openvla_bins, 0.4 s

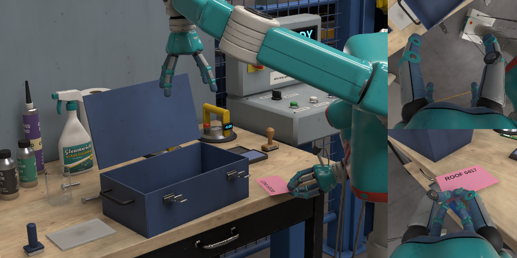R 283 172 1855, -90 35 25, 39 40 83, 2, tips 0 -7 121, 9 0 124, 0 8 123, -8 0 124. L -15 -100 1486, 8 96 26, 59 -25 77, 126, tips 0 73 123, 73 0 123, 0 -73 123, -73 0 123. Camera 1650, -3 -95 -31

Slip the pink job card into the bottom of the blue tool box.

132 100 112 127 116 132 0 128 127 129 128 128 128 128 128 128 128 128 128 128 128 128 128 128 128 255 128 128 128 128 128 128 128 128 128 128 128 128
